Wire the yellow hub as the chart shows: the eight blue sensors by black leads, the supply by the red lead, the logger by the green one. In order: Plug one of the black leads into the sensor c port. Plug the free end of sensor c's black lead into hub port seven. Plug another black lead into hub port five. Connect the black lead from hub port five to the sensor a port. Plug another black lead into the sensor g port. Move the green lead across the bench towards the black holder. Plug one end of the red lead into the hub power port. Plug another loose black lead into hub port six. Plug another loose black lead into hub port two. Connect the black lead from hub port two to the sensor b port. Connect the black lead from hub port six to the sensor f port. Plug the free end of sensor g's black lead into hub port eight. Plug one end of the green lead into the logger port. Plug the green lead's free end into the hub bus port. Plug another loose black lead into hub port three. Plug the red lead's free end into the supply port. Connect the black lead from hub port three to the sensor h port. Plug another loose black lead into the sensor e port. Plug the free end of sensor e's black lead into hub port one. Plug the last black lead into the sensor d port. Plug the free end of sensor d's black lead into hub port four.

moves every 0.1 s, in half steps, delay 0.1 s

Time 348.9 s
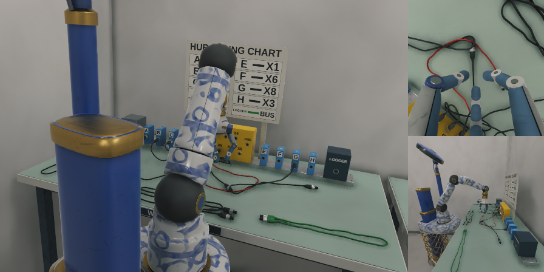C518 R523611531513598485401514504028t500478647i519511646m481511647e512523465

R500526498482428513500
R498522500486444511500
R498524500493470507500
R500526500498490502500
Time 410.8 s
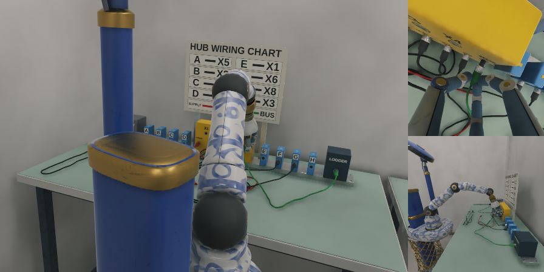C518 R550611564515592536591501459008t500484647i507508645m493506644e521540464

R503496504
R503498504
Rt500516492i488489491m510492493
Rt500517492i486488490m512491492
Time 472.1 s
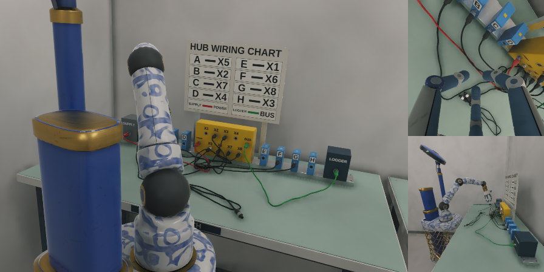C518 R467596570516596525598487487028t500478647i519511647m481511647e466526475

R560492426472412483500
R560494426473410485500
R558496428471412487500
R560496428472412491500
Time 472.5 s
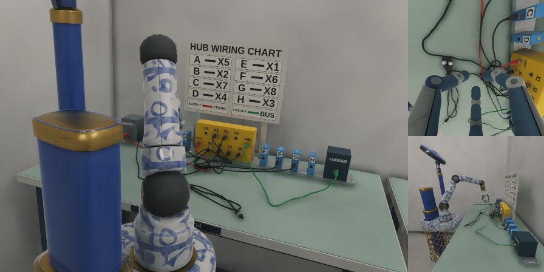C518 R479595555515598517584479550028t500478647i519511647m481511647e476518465

R560498428472412493500
R560498426475410494500
R560498426475410494500
R560498428473410497500
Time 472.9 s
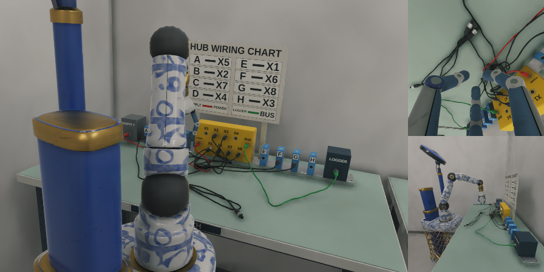C518 R492594539513599507534488593028t500478647i519511647m481511647e483513456

R560498428473410499500
R560500428474410503500
R560502426474410505500
R558506428475412507500
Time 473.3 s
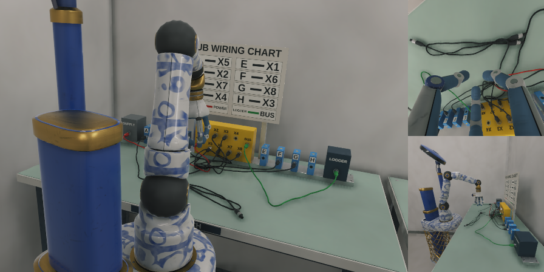C518 R506594522512599497462507592028t500478647i519511647m481511647e488510446

R558510428475410509500
R560516428475410511500
R559520430476412512500
R557530433476410514500
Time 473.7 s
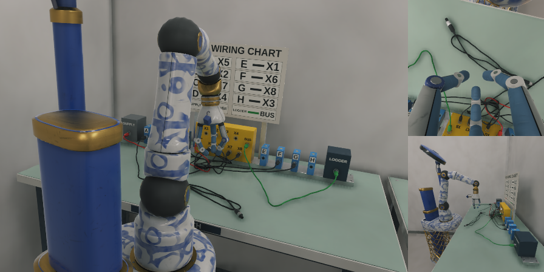C518 R518597506510599488413515548028t500478647i519511647m481511647e490509441

R553538435479410516500
R548550440479410518500
R541560448479418518500
R530566464486446513500
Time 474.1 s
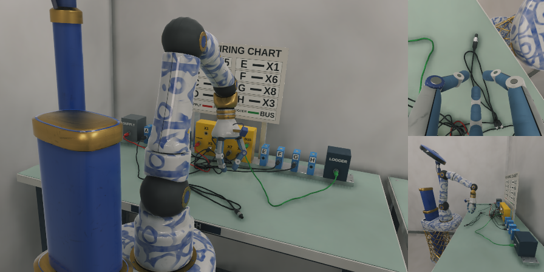C518 R527605494508598480401507492028t500478647i519511647m481511647e492509441

R518564476495476505500
R508550488
R503534495
R502518498
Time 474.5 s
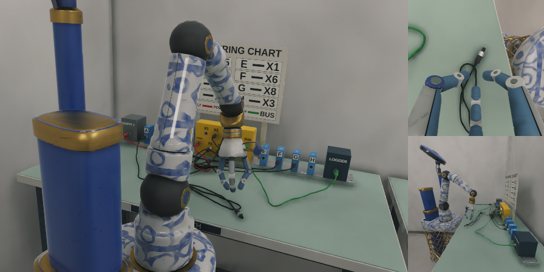C518 R532618489508597475406500467028t500478647i519511647m481511647e495510446

hold
R500500500500500500500
hold
R500500498
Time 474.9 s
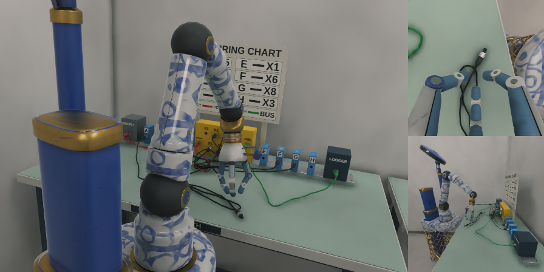C518 R532620488509597476406500467028t500478647i519511647m481511647e496511447

R502508489
R505518481500498500500
R506534475
R505544471500496500500e502504512
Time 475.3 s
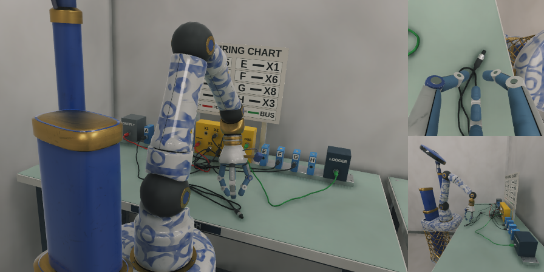C518 R533623486509597475406500466028t500478647i519511647m481511647e496511447

R504542477
R501530486
R501520494
R502512498
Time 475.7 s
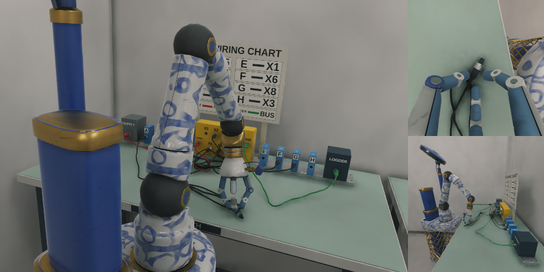C518 R533630482509597475406500465028t500478647i519511647m481511647e497512450

R500506500
Rm499500500
hold
hold
R500504500502500498500t500505500i496497500m503498501
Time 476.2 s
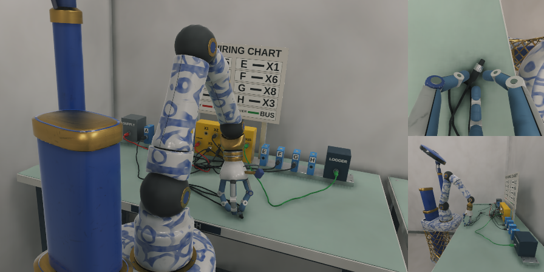C518 R533632482509597476406500465027t500478647i519511647m482510646e497512451

R500506500505500493500
R500508498506500491500t500505500i495497500
R500510498506500491500t500505500i495497500m502498501
R500510498505500493500t500500499i499500500m501499502
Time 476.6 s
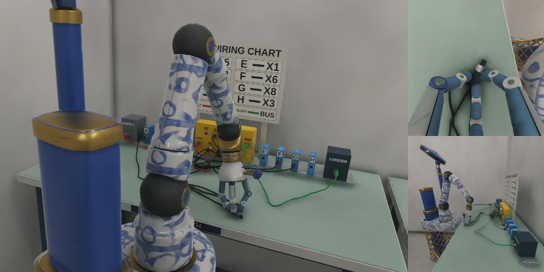C518 R533633482514597480407507465016t500483647i515509647m489507645e496511449

R500510498503500495500t500501499i498499499m497501502
Rt500508497i491494495m502498499
R502508498500500498500t500515494i484490491m507495496
R502506498t500519491i481487488m513491492
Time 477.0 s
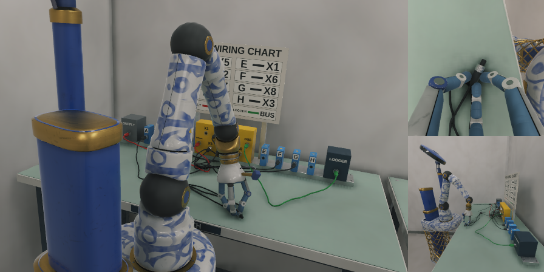C518 R533633482517597482407509465012t500483647i512508646m492506644e495511448

Ri483488489m513491491
Rm512491491
hold
R499500496
R499492496
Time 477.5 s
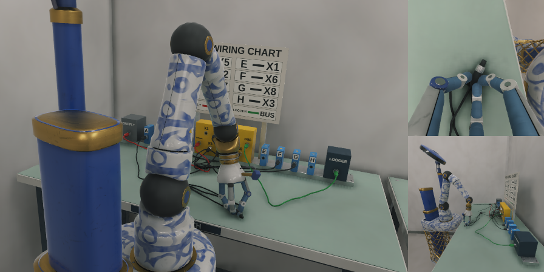C518 R534633482518597482407510465007t500484646i507508644m494506643e495511448

R500478498
R500466500t500512494i492491494m506494496
R502454500
R502450500
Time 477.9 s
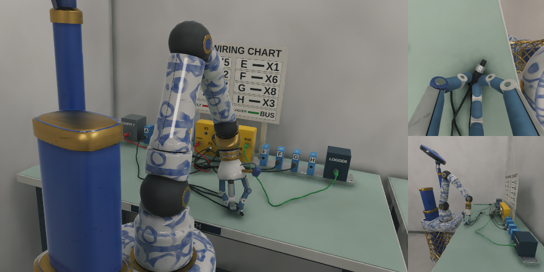C518 R533629481517597481407510465008t500484646i507508644m494506643e494510445

R500452502t500513494i491490493m507494495
R500462502t500515493i489489492m509492494
R500478500t500513494i491490493m507493495
Ri492491494m506494495
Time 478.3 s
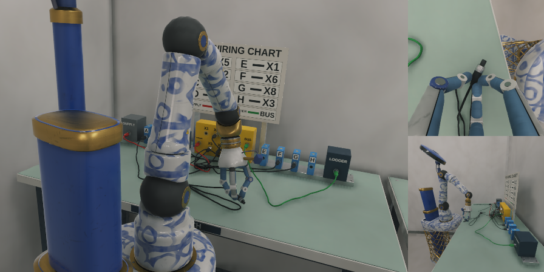C518 R533620481517597482407510465008t500484646i507508644m494506643e491508438

hold
hold
R505492503502510498500
R507482505505520495500
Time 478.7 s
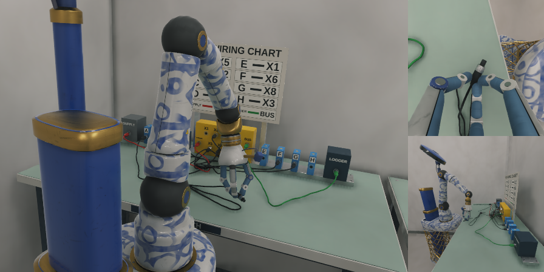C518 R533619481517597481407510466008t500484647i507508644m493506643e491508438

R512472508511532494500
R519462513515542493500
R528454519519556493500
R535450524521568490500i491490493m508493495
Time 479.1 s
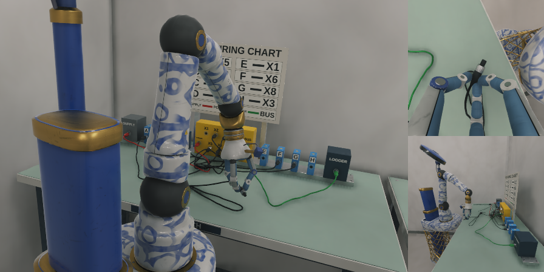C518 R536613483517597485402515487008t500484647i507508644m493506643e490508435

R544450529523574490500
R546456530523572494500t500515493i489489492m509492494
R551462533523572494500t500517492i487488490m511491492
R551468535524574496500t500517491i486488489m512491491
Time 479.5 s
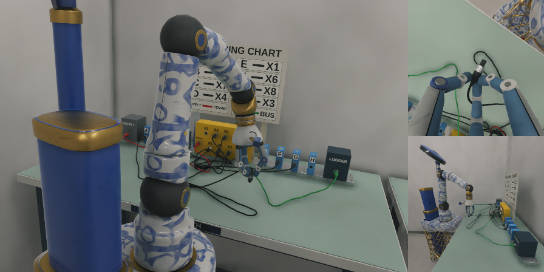C518 R544603489516598492410518539008t500484647i507508644m494506643e491508435

R553474537524574498500t500517491
R557476536524574498500
R557482536522572500500
R558486538524574500500
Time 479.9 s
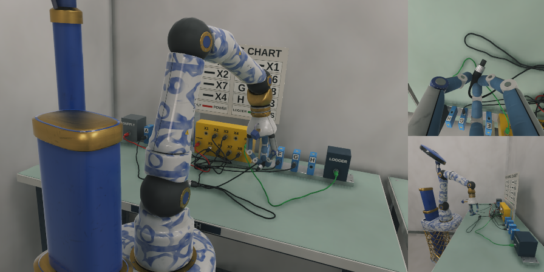C518 R556597497516599499444510582007t500484647i507508644m494506643e495509440

R558490538525574502500
R558492538523572504500
R560496540523572506500
R560500540523572506500
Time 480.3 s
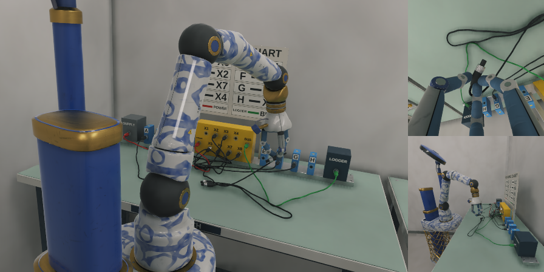C518 R568594505516599507494494600007t500484647i507508644m494506643e501512448

R560502538524574508500
R560504538524574510500e528526544
R560508538524574512500
R558512540523574512500
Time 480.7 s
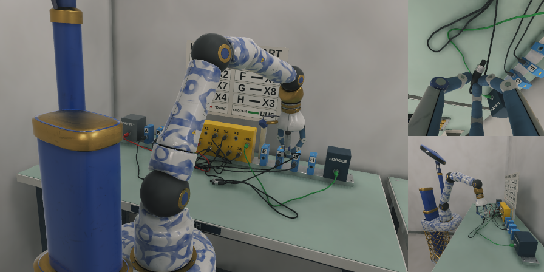C518 R580595514515598514546480587007t500484647i507508644m494506643e508517457

R558516538523572514500
R556520539523572514500
R553526537523572516500
R551532537524572518500
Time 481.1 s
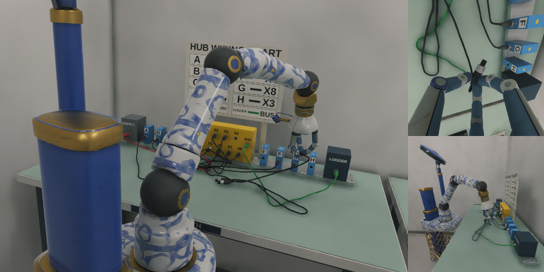C518 R592598522514597522585477547007t500484647i506508644m494506643e516525466

R547540536524570520500
R543546535522570520500
R536552530522570520500
R531558527522566522500
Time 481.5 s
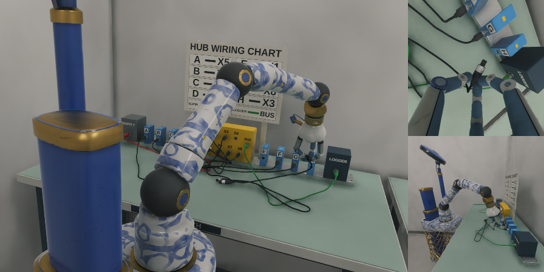C518 R602605531514595529599487495007t500484647i506508644m494506643e524535473

R524560522515546516500
R516560520507522507500
R509550515
R505534507
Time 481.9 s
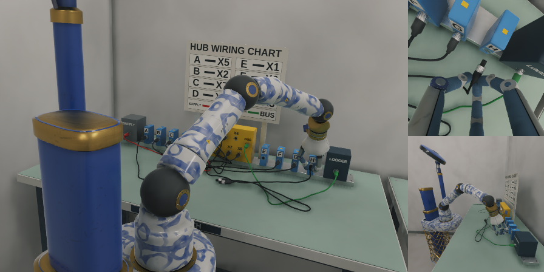C518 R607618536514593534592501462007t500484647i506508644m494506643e529543477

R503516504t500513494i492491494m506494496
hold
hold
Rt500513494
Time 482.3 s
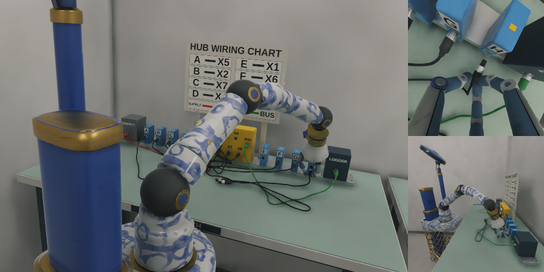C518 R608622537514593535592501461008t500484647i507508644m494506643e531545478

hold
hold
hold
hold
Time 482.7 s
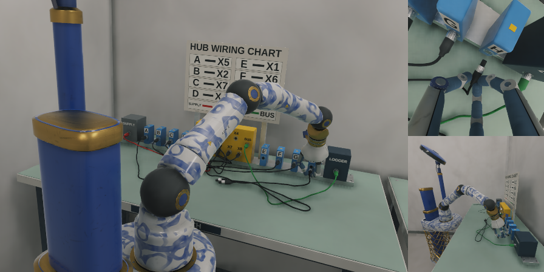C518 R608622537514593535592500461008t500484647i507508644m494506643e531545478

hold
hold
hold
hold
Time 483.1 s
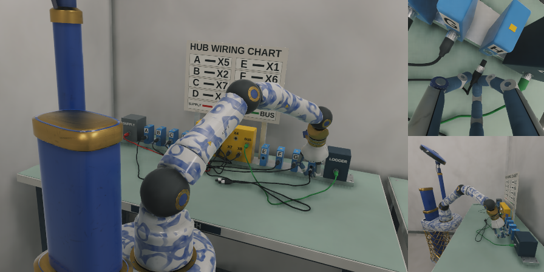C518 R608622537514593535592500462008t500484647i507508644m494506643e531545478

hold
hold
hold
hold
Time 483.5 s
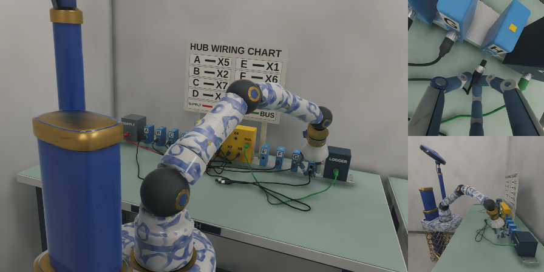C518 R608622537514593535592500462008t500484647i507508644m494506643e531545478

hold
hold
hold
hold
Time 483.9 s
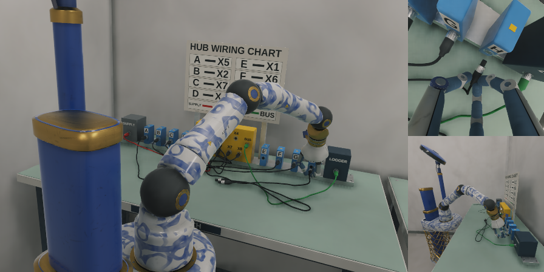C518 R608622537514593535592500462008t500484647i507508644m494506643e531545478

R501492506492500503500
R504486511485500507500
R505490515487500504500
R506498511
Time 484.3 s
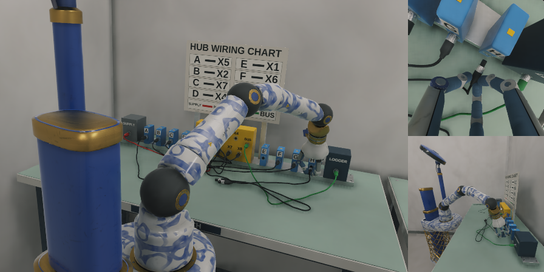C518 R608621539512595530592501462008t500484647i507508644m494506643e532549479

R503500508
R503500508
hold
R501500506
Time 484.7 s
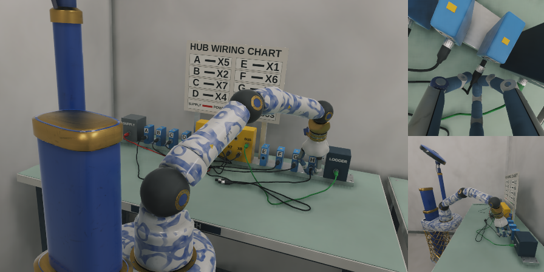C518 R609621540512595528592500462007t500484647i507508644m494506643e534552481

R501498504
R503498504
hold
Rt500514493i491490493m507493495
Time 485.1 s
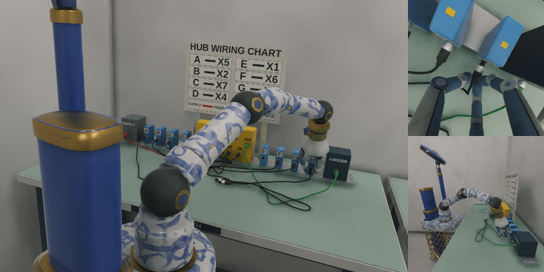C518 R610621541511595528592500462007t500484647i506508644m494506643e534553481

Rt500515493i489489492m509492494
Rt500517491i487488490m511491492
Rt500518491m512491492
Ri487488490
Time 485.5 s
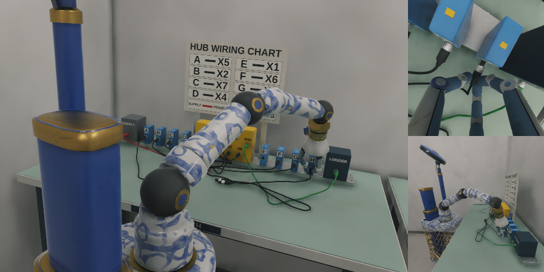C518 R610621541511595528592500462007t500484647i506508644m494506643e534553481

hold
hold
R501496504t500520489i483486487m515489489
R501496506t500525485i478483481m520486483
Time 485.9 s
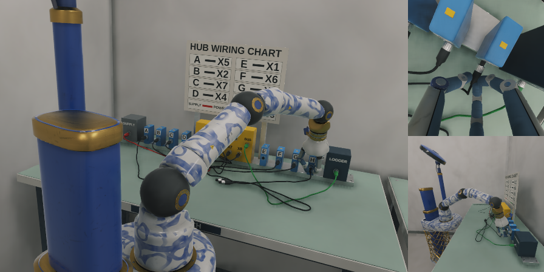C518 R610621541511595528592500462007t500484647i506508644m495506643e534553481

R503496508500500500500t500526484i477482480m521485482
R504496509
R504498511
R504498513
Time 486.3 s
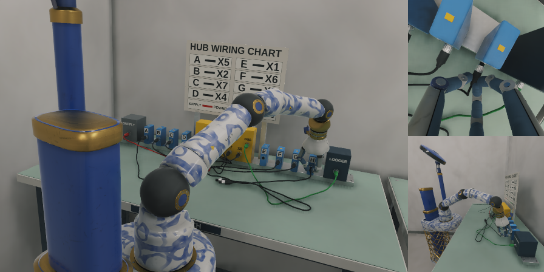C518 R610620542511596527592500462006t500485646i505508644m494506643e536555481

R507498515
R507498517502500500500
R507498515
R506498511
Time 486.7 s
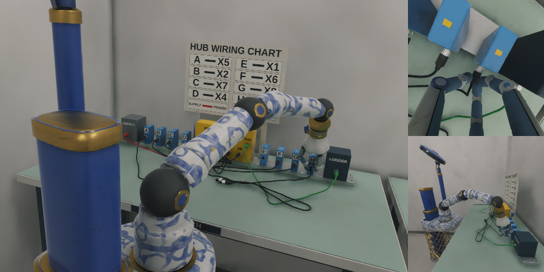C518 R610620544511596527592500462006t500485646i504508644m494506643e537558481

hold
R504498509i479482480
R503498504
R500498498
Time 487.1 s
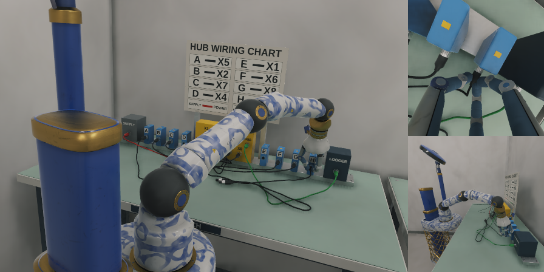C518 R610620544510596527593500462006t500485646i504508644m494505643e538559481

R499498496
R499498494i478482479
R499498494
hold
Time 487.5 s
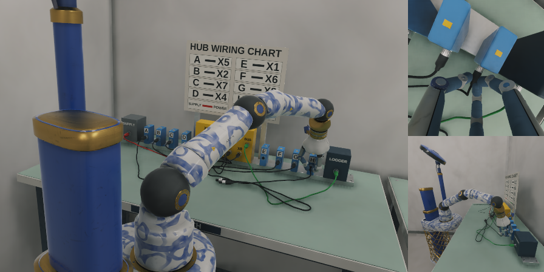C518 R610620544511595528593500462006t500485646i505508644m495505643e536556481

hold
Ri477483479
R502498498t500519490i485487487m514490489
R502496498t500505497i500496497m499498499
R501494496t500495500i512503502m488505504
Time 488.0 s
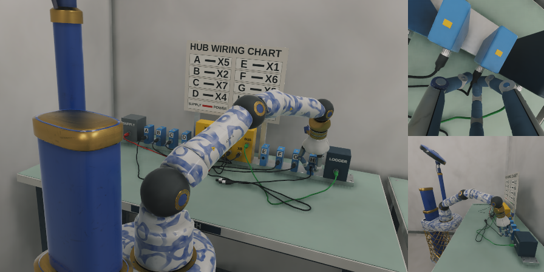C518 R610620544511595528592500462006t500485646i505508644m495506643e536556481

R499490492t500493500i513504502m485506504
R496484491t500494500i512503503m486506504
R492468489m494503501
R487452486498496500500t500499500
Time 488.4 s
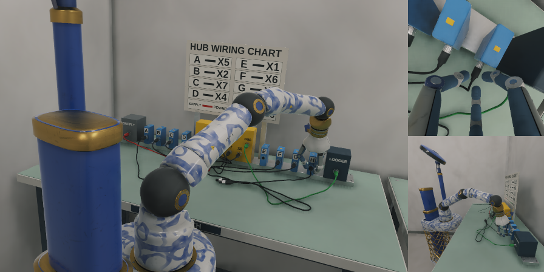C518 R610617542511595528592500462028t500478647i518511646m481511647e535554480

R466426482494476499500t500501500i501500500
R442412480489454498500
R414416483487434498500
R394436489487422498500e445440488
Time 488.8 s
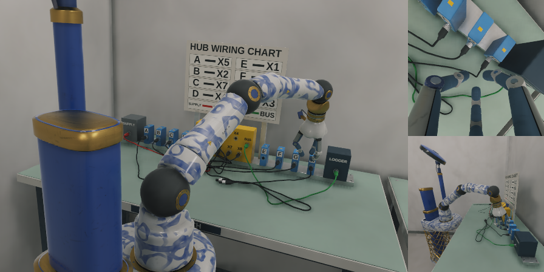C518 R601602538507596525598498483029t500478647i519511647m481511646e531545477

R381458493488418500500e437444489
R373474496490416502500
R372490499492416503500
R372502503494416503500
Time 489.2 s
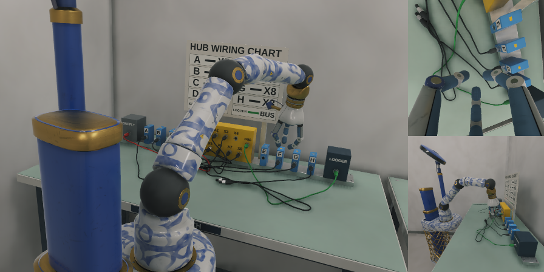C518 R576594536495598519592497540028t500478647i519511647m481511646e518532474

R375518504497416505500
R379534504499418508500
R392560501502418510500
R409580502504420511500
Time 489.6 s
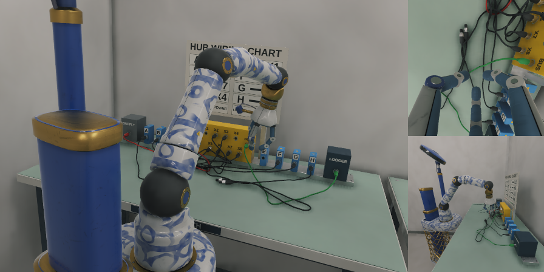C518 R551600537483598511553500585028t500478647i519511647m481511646e509525470

R441582500504442509500
R467574500503468506500
R486556499501486504500
R494538501
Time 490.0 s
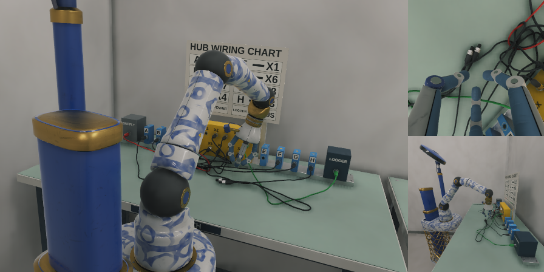C518 R539617537475597505519500598028t500478647i519511647m481511646e510528473

R500520500500500500500
hold
hold
hold
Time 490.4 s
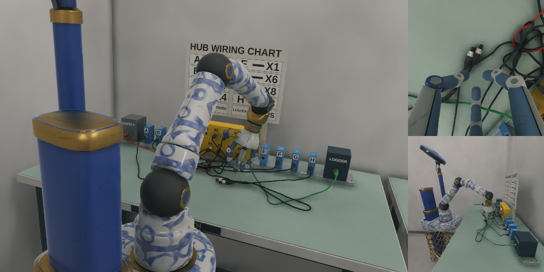C518 R539620537474597505519500598028t500478647i519511647m481511646e510528474

R488500502493500497500
R472500505485498495500
R455504508474498492500
R447506508468498490500
